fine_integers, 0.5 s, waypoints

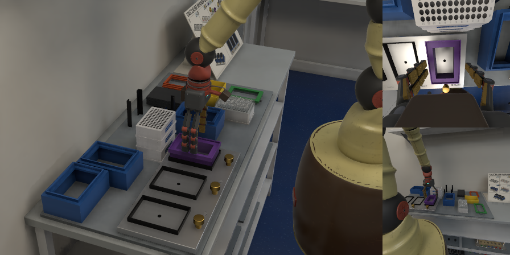R 505 -67 955, 0 0 -100, -25 -97 0, 105. Base. Camera 443 1133 1752, 5 -84 -53, -100 -8 3
50523,-6665,95483,31153,-3950,32,10514,0,0,0

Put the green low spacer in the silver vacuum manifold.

44388,-24581,97962,31153,-3970,21,10213,0,9,3
